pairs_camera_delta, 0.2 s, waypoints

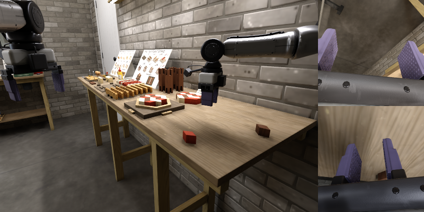R 182 -19 633, 3 95 31, 58 -27 77, 36. L -315 -40 459, 3 95 31, 57 -27 78, 94. Base. Camera 274, -3 -95 -31

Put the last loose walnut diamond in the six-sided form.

R: position x=+48 y=+15 z=-28 rotation rx=+0.0 ry=+1.4 rz=+0.5 | L: position x=+0 y=+0 z=+0 rotation rx=+0.0 ry=+0.0 rz=+0.1 | base forward=+0 left=+0 turn_left=+0.0
